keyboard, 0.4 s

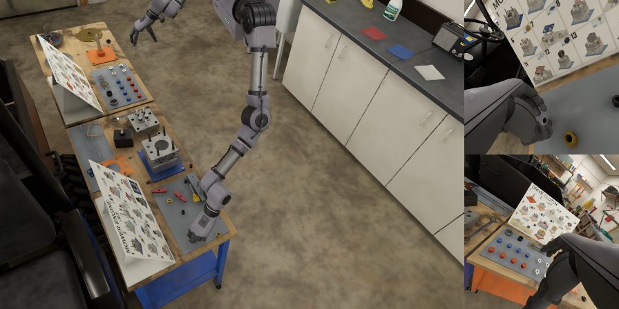R -383 1020 1546, 0 100 0, -93 0 -38, 96, tips 15 -12 123, 26 105 124, 5 106 125, -16 106 122, -40 102 103. L -29 1227 547, 0 100 0, 63 0 77, 27, tips 15 -26 125, 22 -68 125, 5 -68 125, -11 -40 66, -27 -38 59. Base. Camera 1256, 7 78 62, 100 -9 0

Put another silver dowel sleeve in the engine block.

L> f8 x1
